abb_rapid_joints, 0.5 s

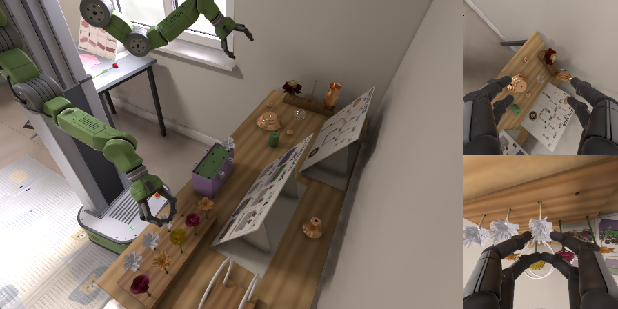R joints 5 -15 34 60 -6 -45 -51, 585 -261 865, 64 -26 -72, 38 93 0, 27, tips 19 -21 146, 18 22 146, -18 6 141, -18 -6 141. L joints 34 -13 46 91 147 98 -27, 511 538 1095, 53 41 -74, 58 46 67, 95, tips 18 56 147, 18 -55 147, -18 -55 147, -18 55 147. Torso joints 847. Base. Camera 909 -557 1535, -26 66 -70, 92 38 2
T_ROB_R: MoveAbsJ [4.8,-14.6,34.3,60.2,-5.5,-45.0,-50.7], vmax, fine, tool0;
T_ROB_R: g_MoveTo 27.1;
T_ROB_R: Set_thumb [18.8,-20.6,145.7];
T_ROB_R: Set_index [18.4,22.5,145.6];
T_ROB_R: Set_middle [-18.4,6.3,140.5];
T_ROB_R: Set_ring [-18.4,-6.3,140.5];
T_ROB_L: MoveAbsJ [34.0,-12.9,46.1,91.1,146.6,97.6,-26.7], vmax, fine, tool0;
T_ROB_L: g_MoveTo 94.9;
T_ROB_L: Set_thumb [18.4,55.7,146.7];
T_ROB_L: Set_index [18.4,-55.2,146.8];
T_ROB_L: Set_middle [-18.4,-55.0,146.8];
T_ROB_L: Set_ring [-18.4,55.5,147.0];
Set_torso [847.5];
Set_base [0.0,0.0,0.0];

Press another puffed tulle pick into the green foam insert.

T_ROB_R: MoveAbsJ [1.2,-21.8,44.7,69.8,4.7,-58.8,-55.2], vmax, fine, tool0;
T_ROB_R: g_MoveTo 8.5;
T_ROB_R: Set_thumb [18.9,-6.5,140.3];
T_ROB_R: Set_index [18.4,1.1,137.5];
T_ROB_R: Set_middle [-18.4,1.6,138.2];
T_ROB_R: Set_ring [-18.4,-1.6,138.2];
T_ROB_L: MoveAbsJ [34.0,-12.8,46.0,91.0,146.6,97.5,-26.6], vmax, fine, tool0;
T_ROB_L: g_MoveTo 95.5;
T_ROB_L: Set_thumb [18.4,56.2,146.6];
T_ROB_L: Set_index [18.4,-55.7,146.7];
T_ROB_L: Set_middle [-18.4,-55.3,146.8];
T_ROB_L: Set_ring [-18.4,55.8,146.9];
Set_base [0.0,-0.1,0.0];
